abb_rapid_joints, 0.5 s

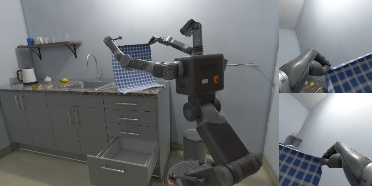R joints 108 18 -70 56 41 -27 54, 766 -56 1336, 77 42 -48, 53 0 85, 0, tips 15 41 125, 20 53 126, 4 48 126, -12 47 122, -28 49 109. L joints 102 31 -32 37 79 -41 -19, 765 357 1338, 76 -38 -52, -58 -3 -82, 0, tips 15 -41 124, 26 -48 125, 5 -48 126, -13 -47 122, -28 -49 109. Torso joints 251. Camera -811 829 1250, 88 -41 -24, -43 -90 -6
T_ROB_R: MoveAbsJ [107.5,18.4,-70.2,55.9,40.9,-26.6,53.8], vmax, fine, tool0;
T_ROB_R: g_MoveTo 0.0;
T_ROB_R: Set_thumb [15.1,41.1,125.4];
T_ROB_R: Set_index [20.2,52.9,126.3];
T_ROB_R: Set_middle [4.1,47.8,125.7];
T_ROB_R: Set_ring [-12.4,47.2,122.0];
T_ROB_R: Set_little [-27.9,48.9,109.2];
T_ROB_L: MoveAbsJ [101.9,31.0,-31.8,36.5,79.4,-41.5,-18.8], vmax, fine, tool0;
T_ROB_L: g_MoveTo 0.0;
T_ROB_L: Set_thumb [15.3,-41.2,124.4];
T_ROB_L: Set_index [25.7,-47.9,125.0];
T_ROB_L: Set_middle [5.0,-47.8,125.9];
T_ROB_L: Set_ring [-12.7,-46.9,122.0];
T_ROB_L: Set_little [-28.0,-48.8,109.5];
Set_torso [250.6];

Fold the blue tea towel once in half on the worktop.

T_ROB_R: MoveAbsJ [97.2,17.1,-66.6,54.4,29.6,-21.7,57.9], vmax, fine, tool0;
T_ROB_R: Set_thumb [17.6,66.2,115.0];
T_ROB_R: Set_index [19.5,37.8,120.0];
T_ROB_R: Set_middle [4.5,41.1,122.2];
T_ROB_R: Set_little [-27.5,49.4,109.1];
T_ROB_L: MoveAbsJ [91.2,29.7,-26.7,36.8,83.9,-35.5,-28.8], vmax, fine, tool0;
T_ROB_L: g_MoveTo 0.3;
T_ROB_L: Set_thumb [17.6,-63.5,114.7];
T_ROB_L: Set_index [20.0,-37.6,119.8];
T_ROB_L: Set_middle [4.9,-40.6,121.8];
T_ROB_L: Set_ring [-12.7,-47.2,122.0];
T_ROB_L: Set_little [-27.9,-49.3,109.5];
